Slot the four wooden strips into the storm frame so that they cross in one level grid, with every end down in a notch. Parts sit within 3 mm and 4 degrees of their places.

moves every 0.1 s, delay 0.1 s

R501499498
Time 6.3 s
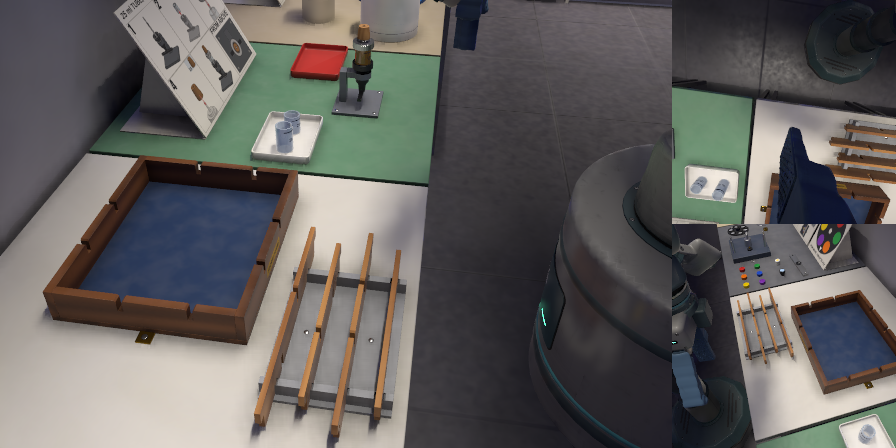C539 R552607491500600500469500405090e581476430

R501501498
R501505499e499508501
R501512499e500515501
R501520498e499522501
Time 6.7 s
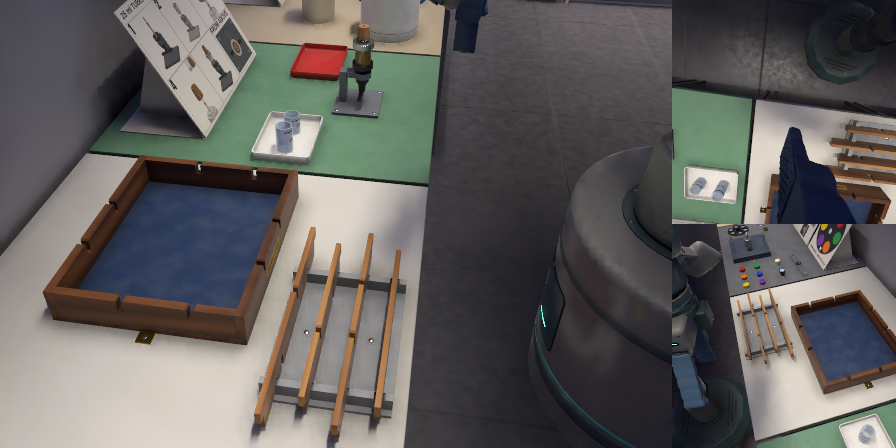C539 R552610491500600500469500405090e581479430

R500525498e498524503
R500527499e498525504
R501524499e499524503
R501521499e500523501
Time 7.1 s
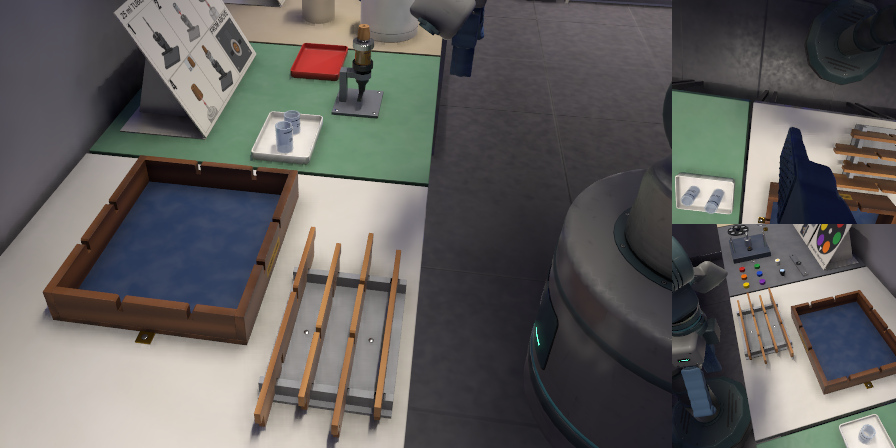C539 R552622491500600500469500405090e581488431

R501520498e500523500
R501521498e500523500
R501522498e499524501
R501522499e499524502
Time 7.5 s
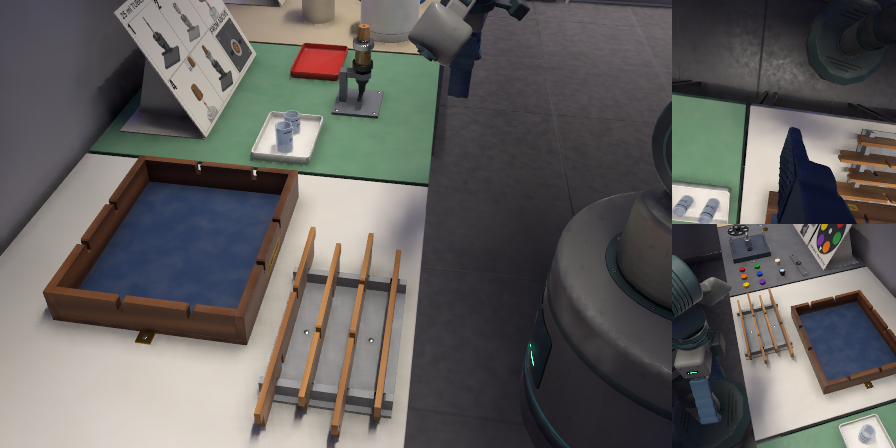C539 R552631491500600500469500405090e581497431

R500522499e499523501
R500521499e499523501
R501520498e500523500
R501517499e501522498
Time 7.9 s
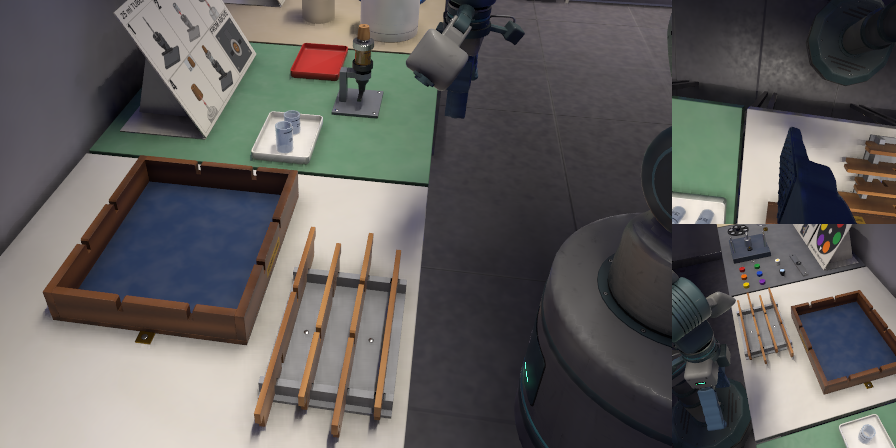C539 R552639491500600500469500405090e581506431

R501512499e502519497
hold
hold
hold
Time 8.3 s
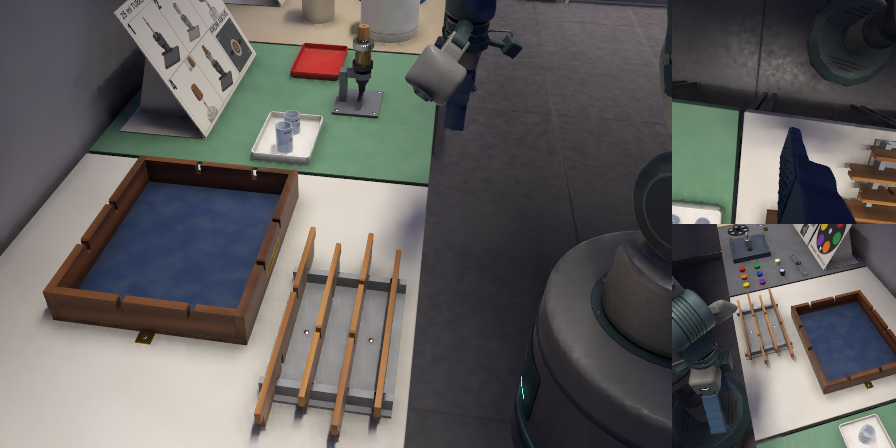C539 R552642491500600500469500405090e581511429

hold
hold
hold
R497500492500503500460
R492500484500508500460
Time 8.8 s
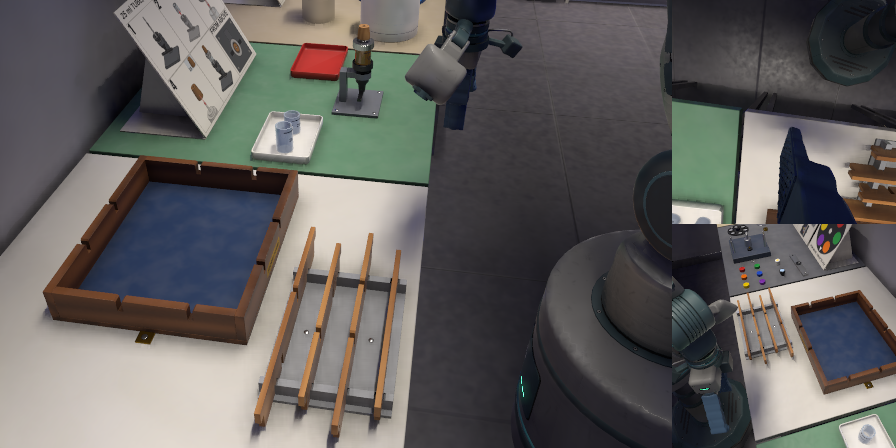C539 R551642490500600500468500405090e581511429

R483499470500515500460
R476497459500521500460
R472498448500527500460
R470500442500529501500
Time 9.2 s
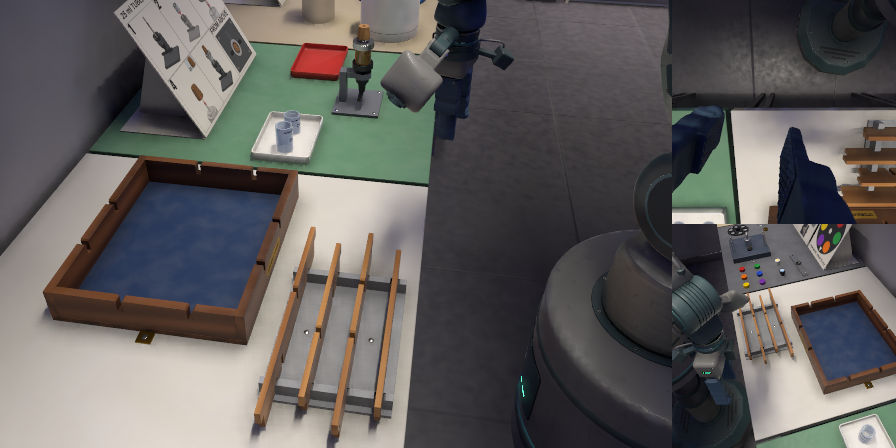C539 R544642479501600500448500415050e579508421

R470506440500530501500
R468512441500530501500
R468521440500530501500
R468527438499530501500
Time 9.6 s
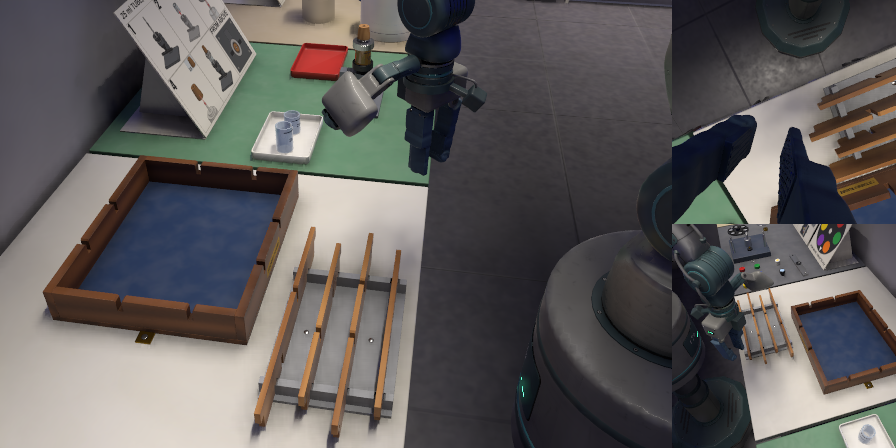C539 R530647453501600501415501448026e573507413

R470529438499530501500
R471528441499530501500
R471527445499529501500
R471526450499527501500
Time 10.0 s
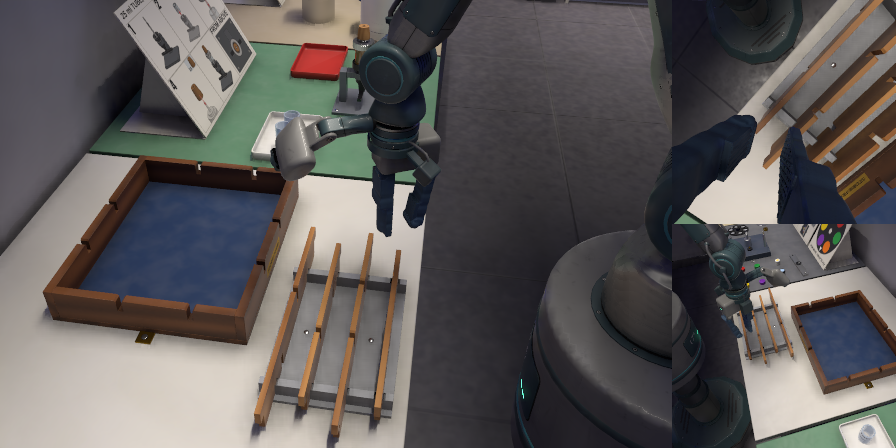C539 R519657433501600501402501482026e559511408

R474523457500523501500
R479519465500519501500
R485514476499513502500
R491509485499508502500
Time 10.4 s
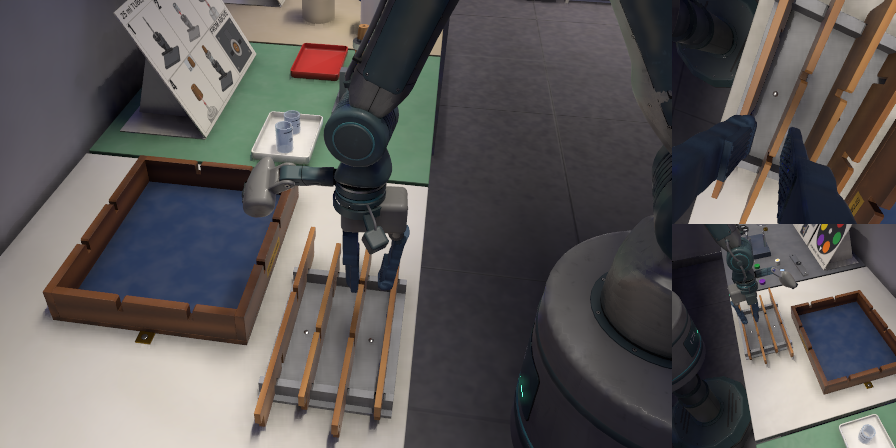C539 R509666417501600501401501513026e548516403

hold
R500500497
hold
R500499500
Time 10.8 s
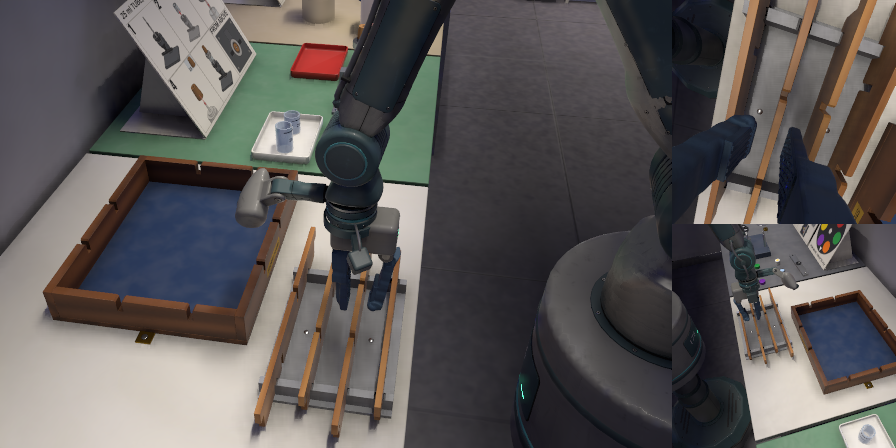C539 R507667414500600500401500517026e547517403

hold
R501503501
R502509501
R502515500
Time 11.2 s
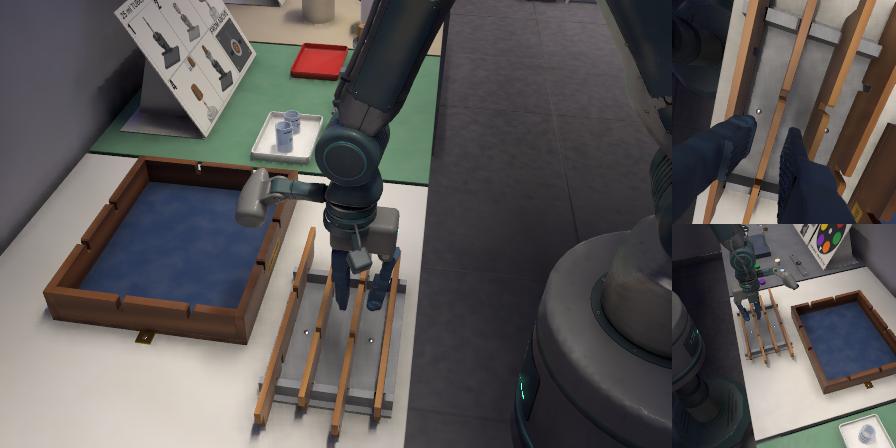C539 R507668414500600500401500517026e545518403

R502520500
R502522499
R503521499
R502516499500500500500
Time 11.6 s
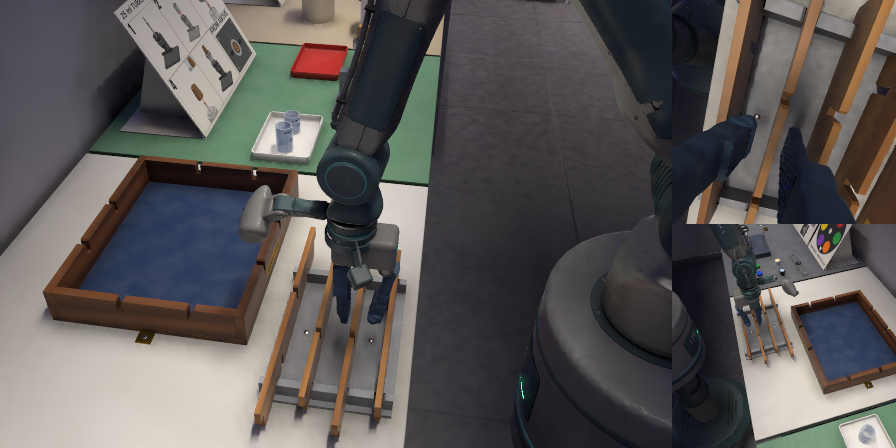C539 R507677414500600500401500517026e538523405

R502510500
R502506500
hold
hold
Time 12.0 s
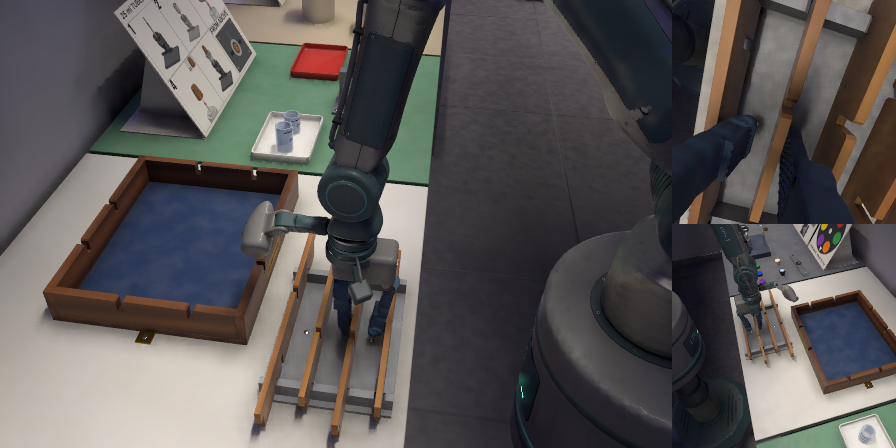C539 R508681414500600500401500517026e536526406

hold
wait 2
R501498500
hold
hold
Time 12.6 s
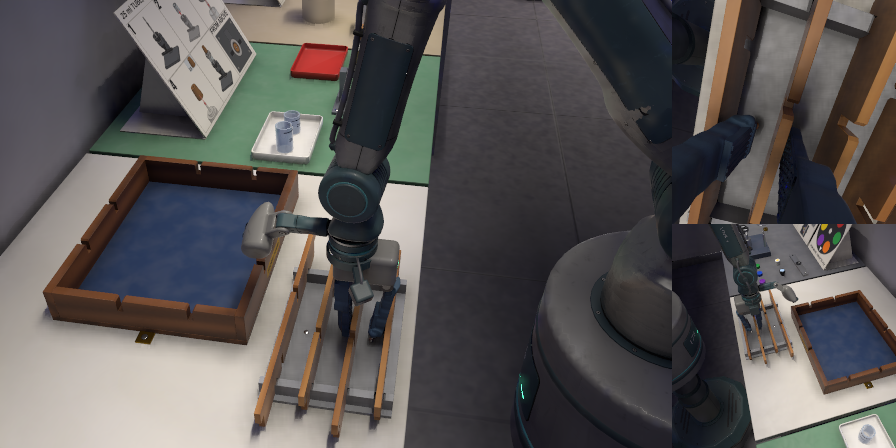C539 R508681414500600500401500517026e536526406

hold
R501499499500500500474
hold
hold
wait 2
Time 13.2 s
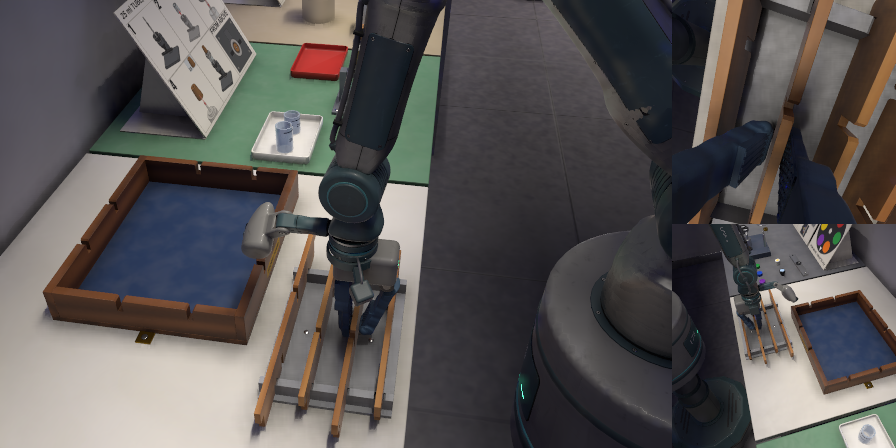C539 R508681414500600500401500517007e536526406

hold
R500495501
R501490501
R501481501
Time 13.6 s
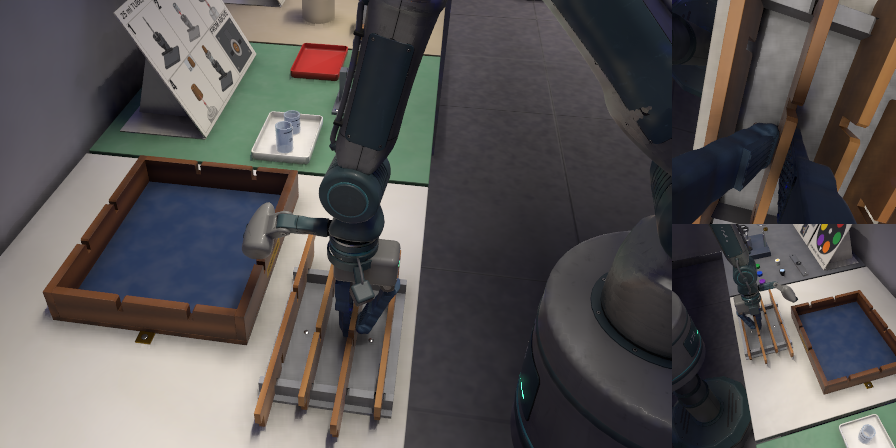C539 R508680414501600500401501517007e537525406

R500472500
R498466502
R496464504
R494469507
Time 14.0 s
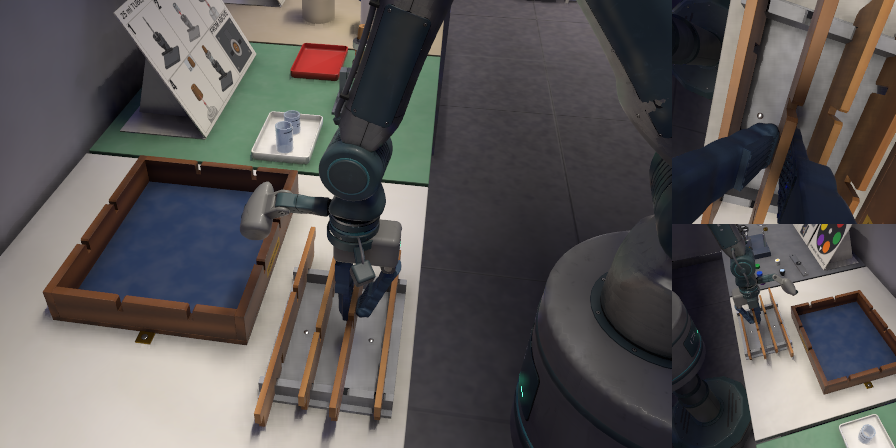C539 R508670415500600500401500517007e547517404

R491477509
R492487508
R495494505
hold
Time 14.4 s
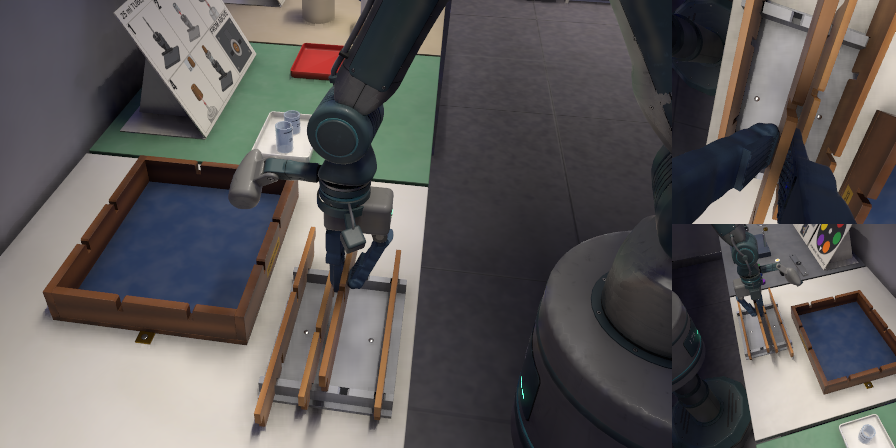C539 R504662418500600500401500517007e550515404

hold
hold
R498498502500495500500
R495498506500488500500
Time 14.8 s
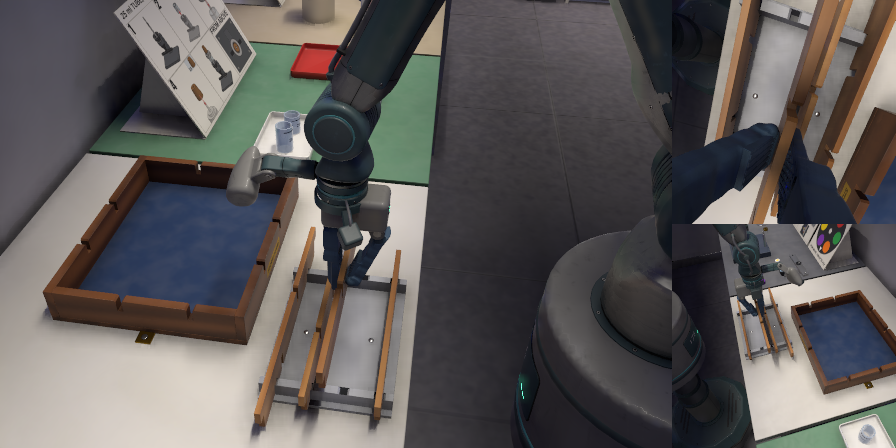C539 R504662418500600500401500517007e550515404

R489499511500477500500
R484500515500468500500
R479500518500460500500
R477499520500456500500
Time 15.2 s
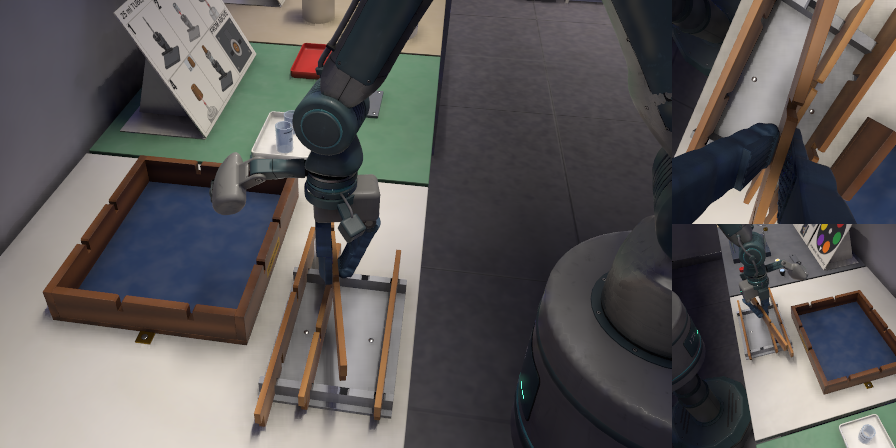C539 R499662423501600500402501481007e547518407

R477499521500455501500
R479499522499455501500
R479499522500454501500
R478499522500454500500
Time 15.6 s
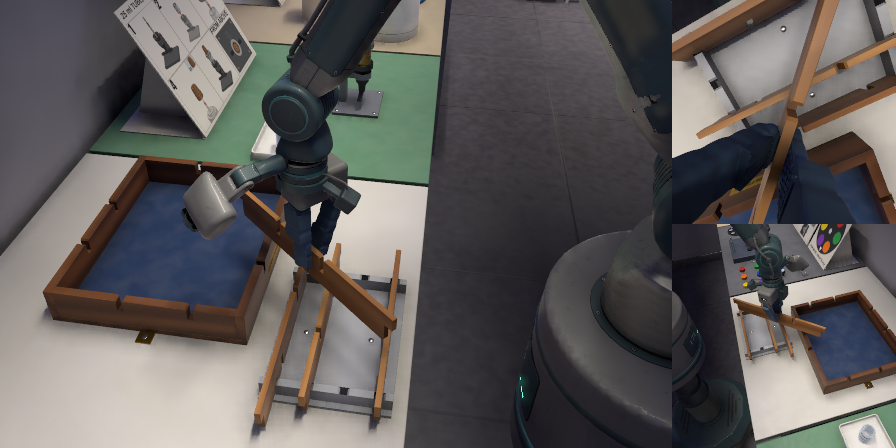C539 R490662432500600499432500427007e543522411

R477499521500454500500
R478499521500455500500
R479499521500454501500
R479499520501454501500
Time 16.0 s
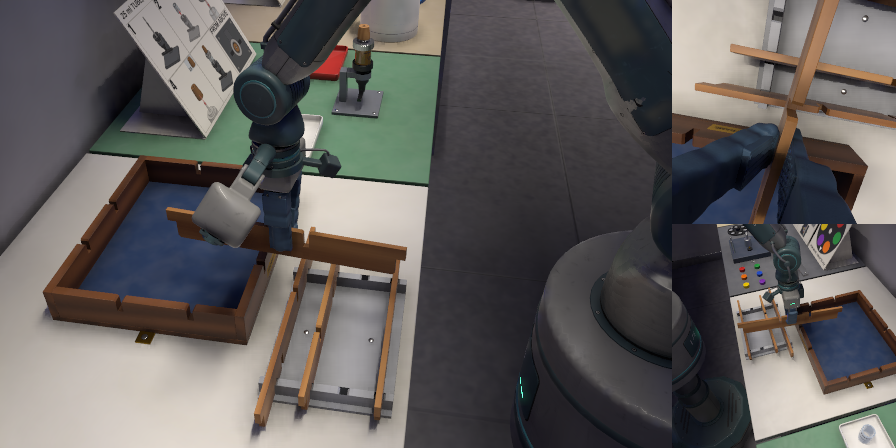C539 R480662441500600499498499400007e538527416

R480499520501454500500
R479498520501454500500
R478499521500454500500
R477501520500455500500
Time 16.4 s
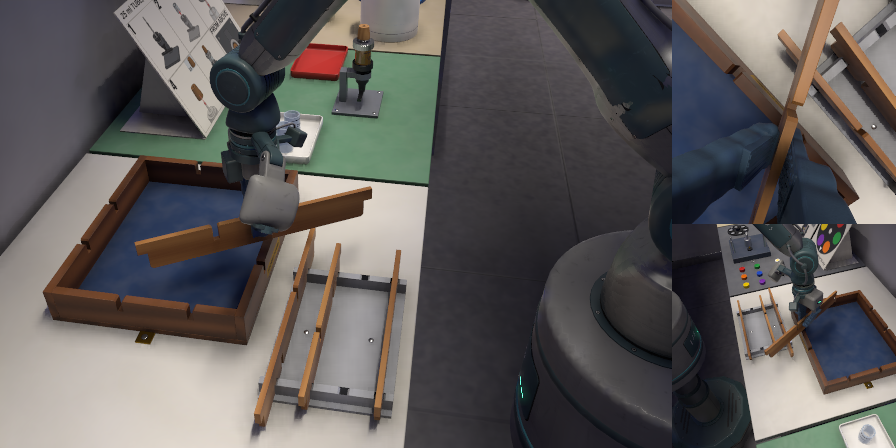C539 R472662449500600500552500414007e534533420

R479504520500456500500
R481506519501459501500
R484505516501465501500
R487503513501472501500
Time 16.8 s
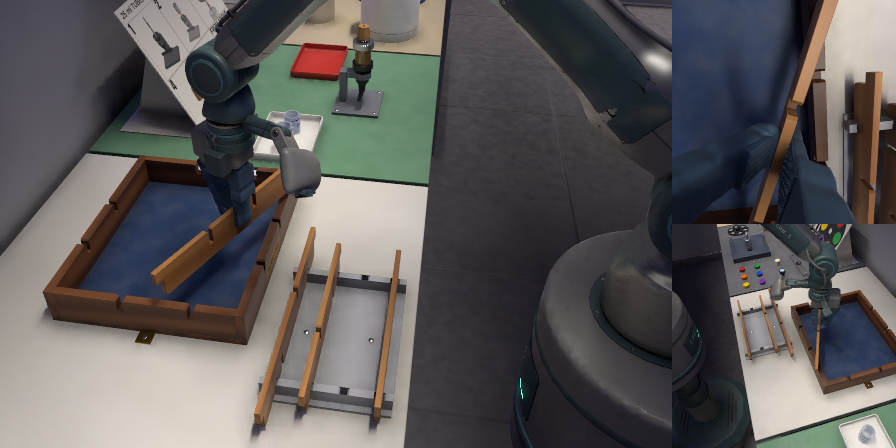C539 R464664457501600499591499458000e529540424

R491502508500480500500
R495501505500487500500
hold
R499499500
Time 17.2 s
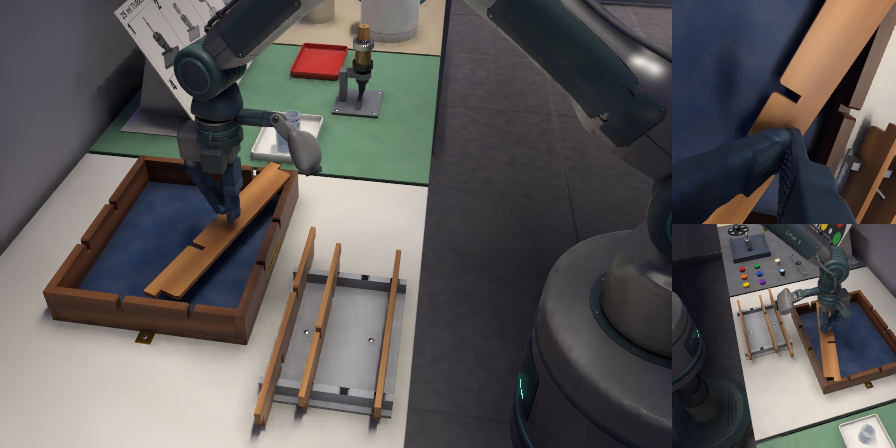C539 R460666461501600499599499483000e527543426

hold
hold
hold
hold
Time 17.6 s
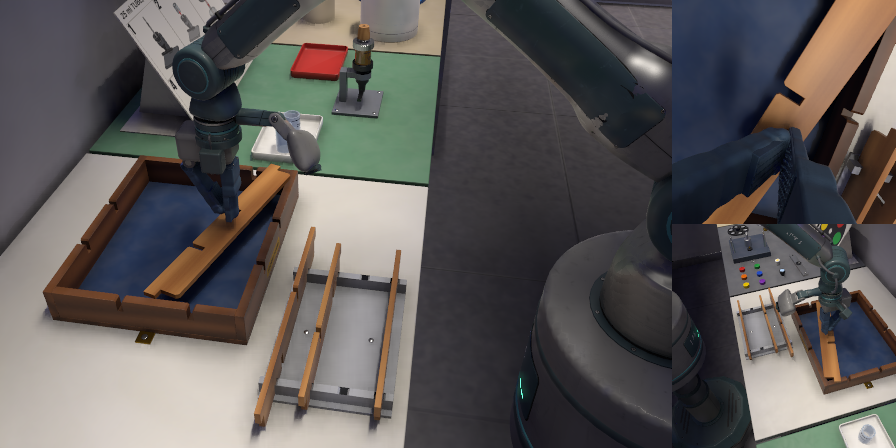C539 R460666461501600500599499483000e527543426

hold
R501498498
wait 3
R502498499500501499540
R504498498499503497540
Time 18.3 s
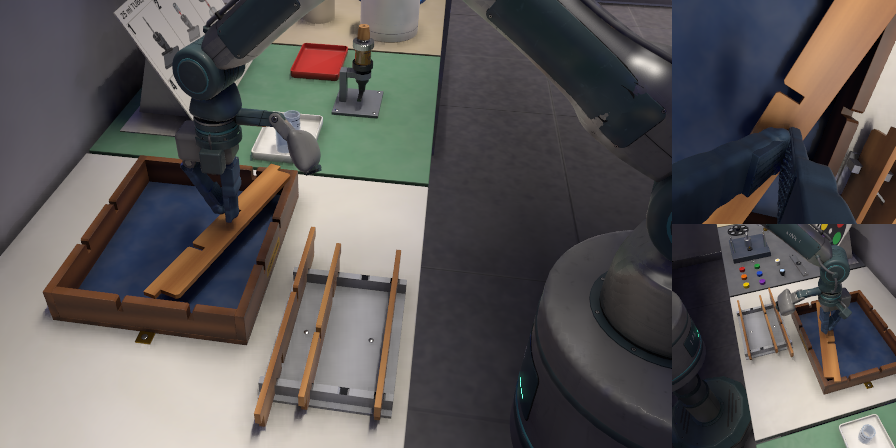C539 R460665460501600500598499482000e527543426

R506498497498506494540
R508498496498509492540
R509498496498510491540
R510499495497511490529
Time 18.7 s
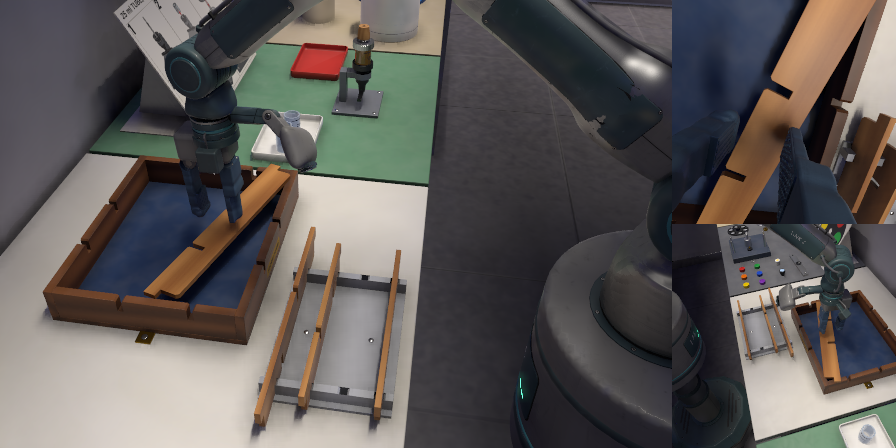C539 R462665459510599496595489472055e525546426

R510500495497511490500
R510501495497511491500
R508504497498508493500
R505508498499505496500
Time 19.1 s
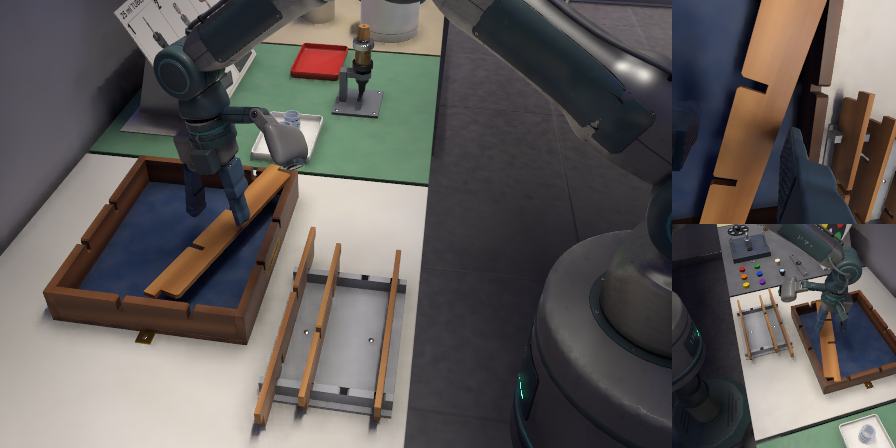C539 R466666458522597490588476460070e523551428

R502512499499502498500
R502513499
R501512499
R499510499
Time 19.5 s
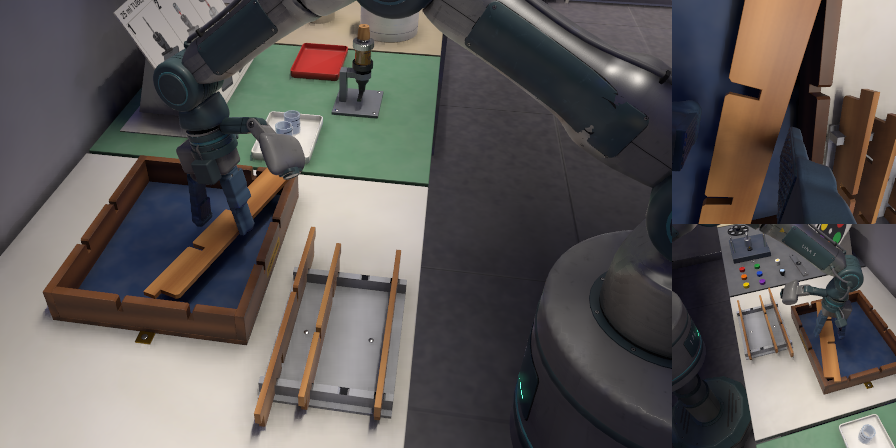C539 R466671458523597489587474458070e521555429

R499508499
R499504500
hold
R501500499
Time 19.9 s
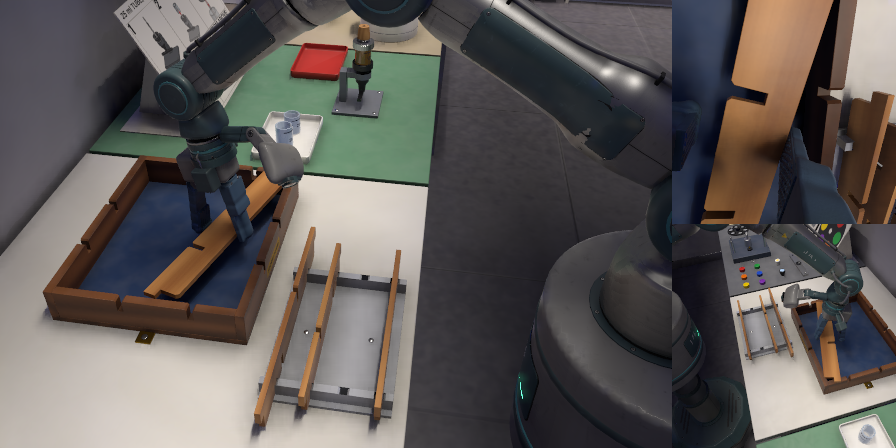C539 R466674458523597489587474458070e520557429

hold
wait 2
R501498499500500500460
R501498499500500500460
R501498499500500500460
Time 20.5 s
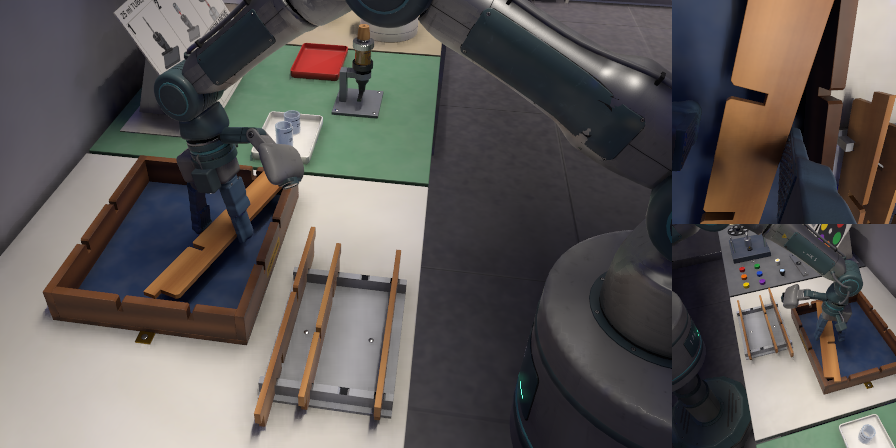C539 R466674458523597489587474458070e520557429

R501499499501500500460
R501499499501500500460
R501499499500500500490
R501497500500500500490
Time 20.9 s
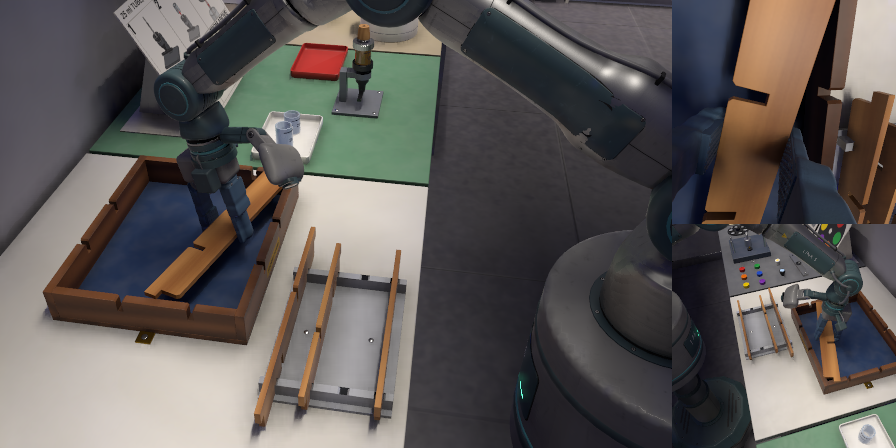C539 R466674457523597489587474458048e520556429

R500494500500500500490
R500489500
R500484499501500501500
R498485500502498505500
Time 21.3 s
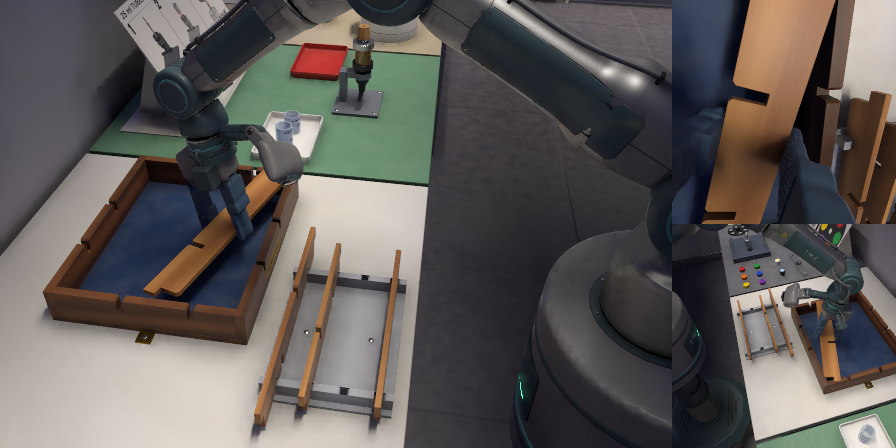C539 R466672458523597489587474458048e521555429

R495492501503495510500
R492499502504493514500
R491502503505492516500
R490501503505492517500
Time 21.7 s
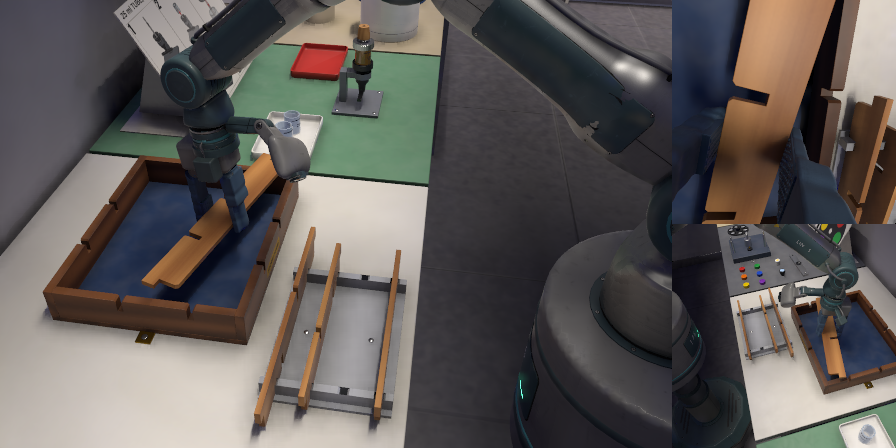C539 R463670459510599494593489464048e525547427

R491502502505492517500
R491501502505493517500
R491501502505493517500
R492500502505493516500
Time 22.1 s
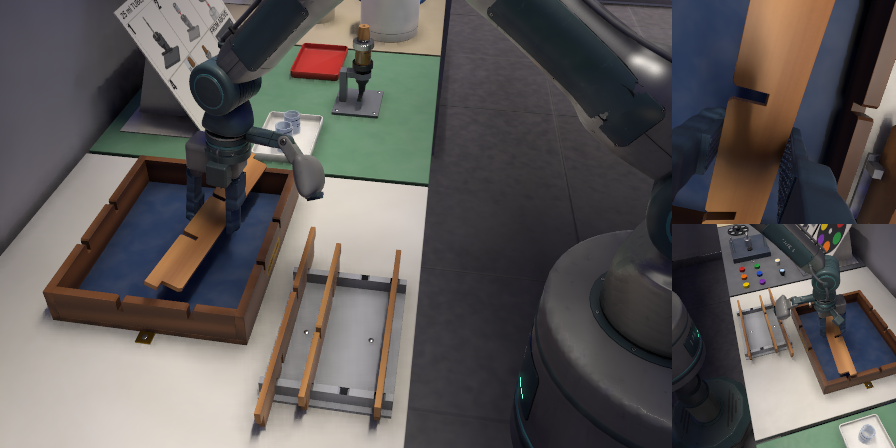C539 R459671460487599501596513474048e529541426

R492499502504493514500
R494499501503495511500
R496498501502497507500
R499498500502498504500
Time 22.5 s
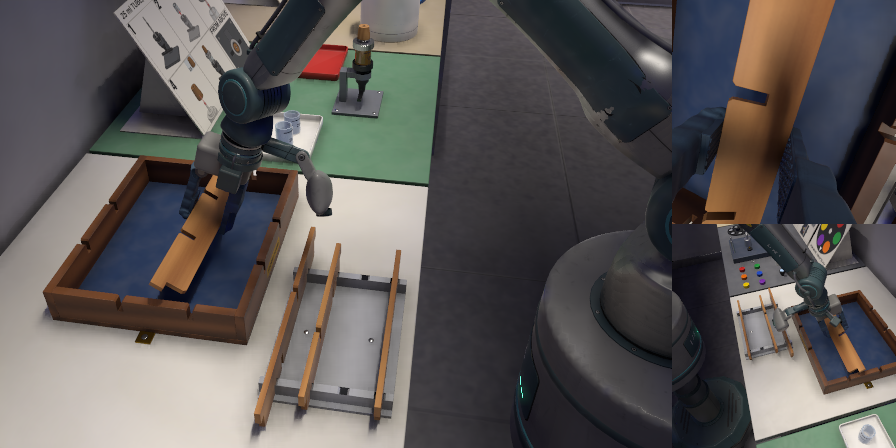C539 R456672461469595505594531483048e531539427

hold
hold
hold
R500501498500500501500
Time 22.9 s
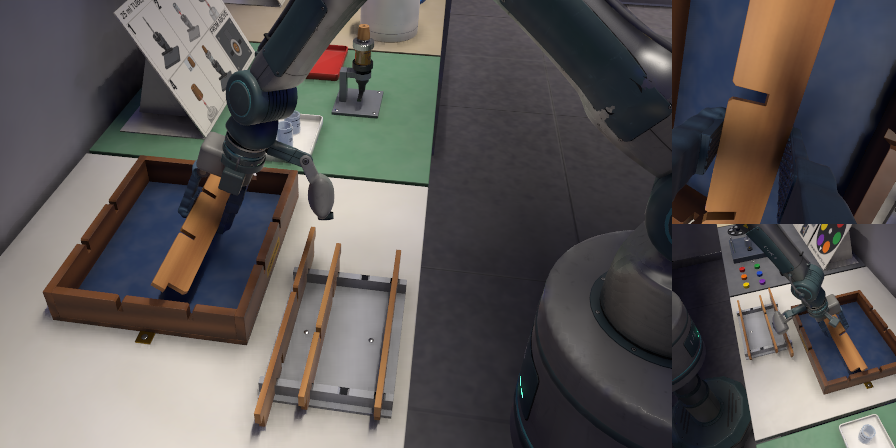C539 R455672461467594506593533485048e532539427

R500503497
R501505497
R501504498
R502505499
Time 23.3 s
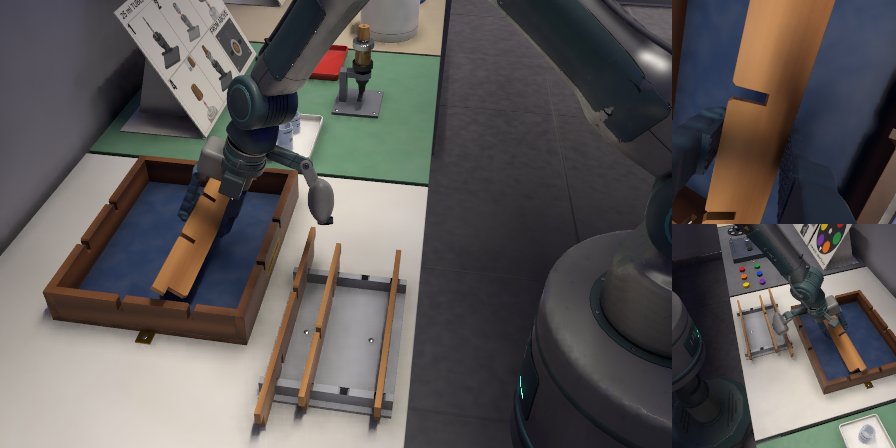C539 R455674460466594506593534485048e531540427

R502506500
R501506499
R501506499
R502507499
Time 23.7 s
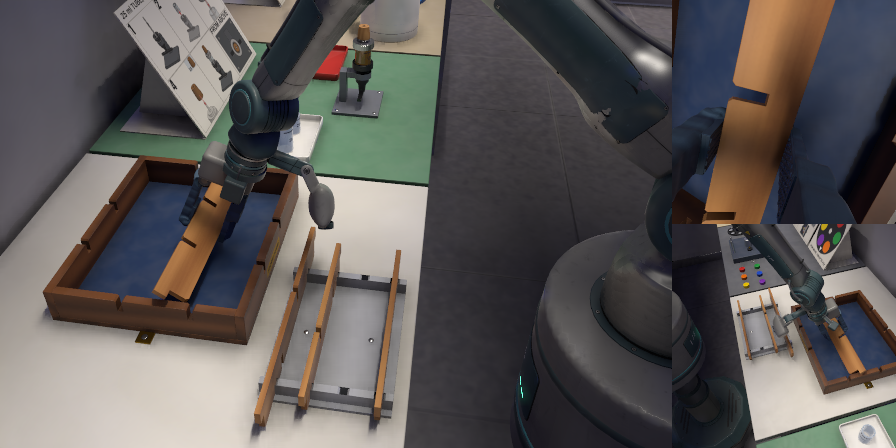C539 R455676460466594504593534484048e530541428

R502507499
R502506499
R501504499
hold
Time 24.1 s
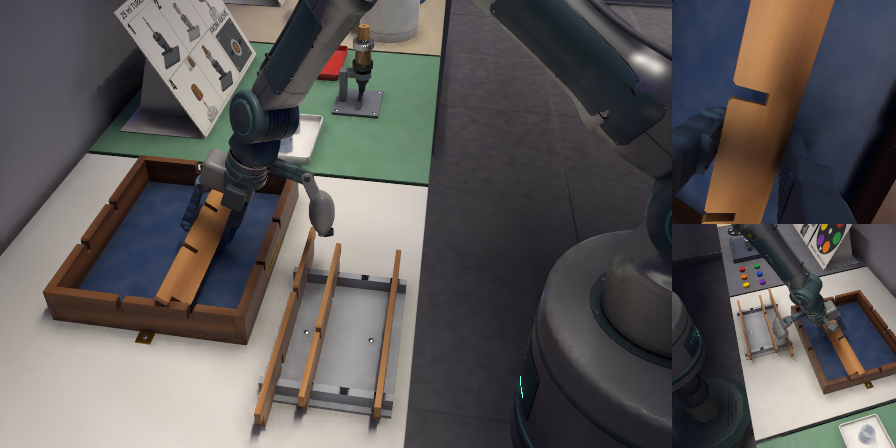C539 R456679461466594507593534485048e529543428

R501500499
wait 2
R501500499498501500514
R501500499498501500509
hold
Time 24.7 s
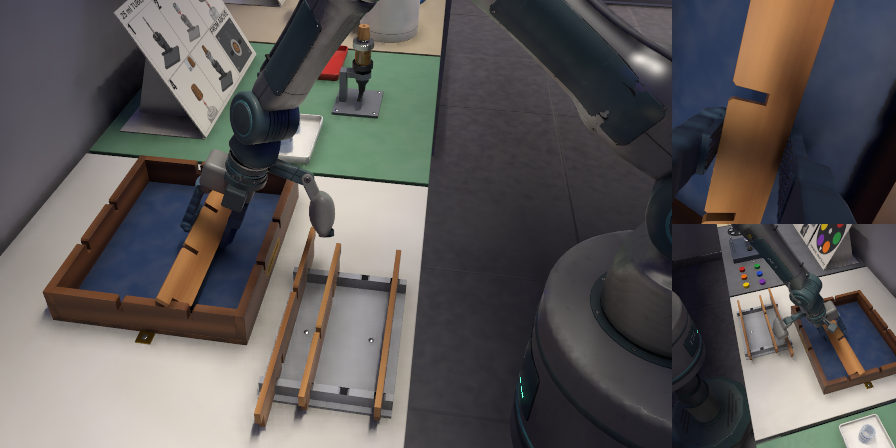C539 R456679461466594506593534485054e529543428

R501499500499500500500
hold
R502498499
R503498499
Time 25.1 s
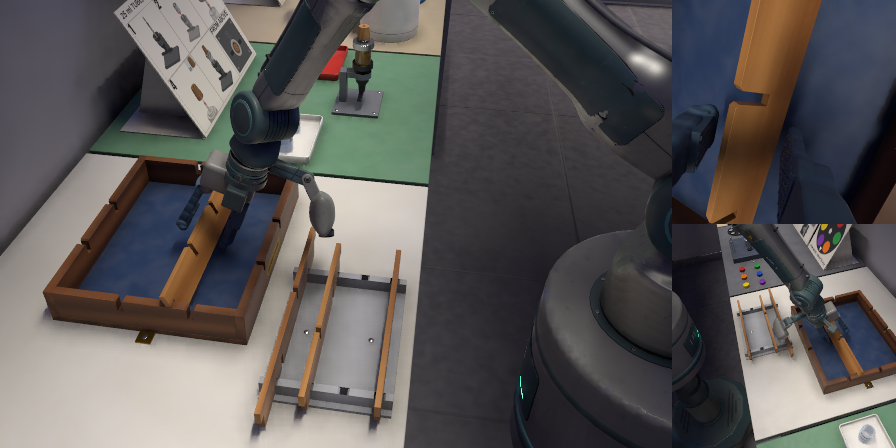C539 R456679461466594506593534485057e529543428

hold
R503499499
hold
hold
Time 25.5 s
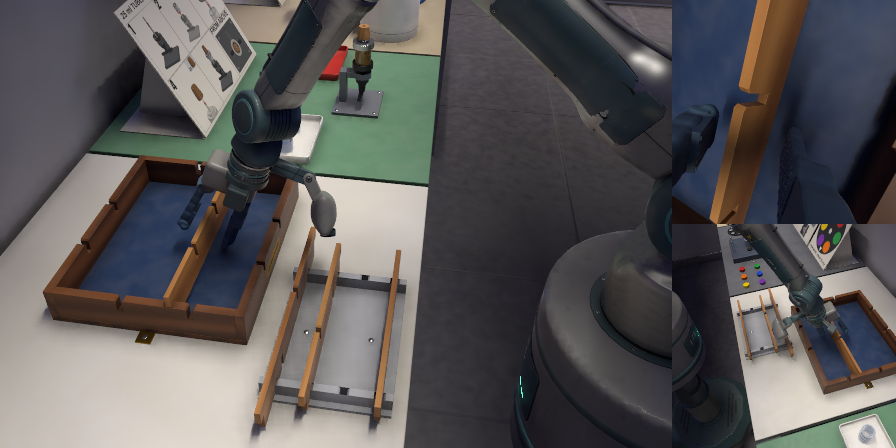C539 R456679461466594506593534485057e529543428

hold
hold
R499498499499500498500
R498497499499500496500
